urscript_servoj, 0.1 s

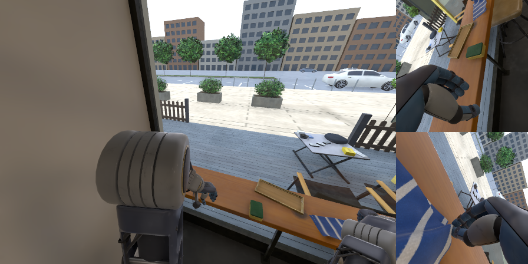R joints 33 78 -32 44 91 43 -102, 820 -603 34, 20 -22 -95, 98 11 18, 0, tips 12 37 103, 17 47 105, 3 43 104, -10 40 102. L joints -5 4 -22 140 68 35 -116, 541 132 196, 0 0 -100, -74 67 0, 28, tips 13 -19 105, 18 -60 105, 3 -59 105, -10 -60 102. Torso joints 621. Head 21 26. Camera 148 32 743, 84 32 -44, 36 -93 0
servoj([0.5692, 1.3590, -0.5546, 0.7615, 1.5849, 0.7424, -1.7781]) # right
rq_move(255) # right
set_thumb([0.012, 0.037, 0.103]) # right
set_index([0.017, 0.047, 0.105]) # right
set_middle([0.003, 0.043, 0.104]) # right
set_ring([-0.010, 0.040, 0.102]) # right
servoj([-0.0849, 0.0639, -0.3795, 2.4420, 1.1897, 0.6151, -2.0232]) # left
rq_move(166) # left
set_thumb([0.013, -0.019, 0.105]) # left
set_index([0.018, -0.060, 0.105]) # left
set_middle([0.003, -0.059, 0.105]) # left
set_ring([-0.010, -0.060, 0.102]) # left
set_torso([0.621])
set_head([0.3672, 0.4558])

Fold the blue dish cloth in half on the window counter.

servoj([0.5653, 1.3716, -0.5690, 0.7133, 1.5580, 0.7452, -1.7198]) # right
rq_move(254) # right
set_thumb([0.014, 0.044, 0.101]) # right
set_index([0.017, 0.039, 0.103]) # right
set_middle([0.003, 0.041, 0.104]) # right
set_middle([0.003, -0.060, 0.106]) # left
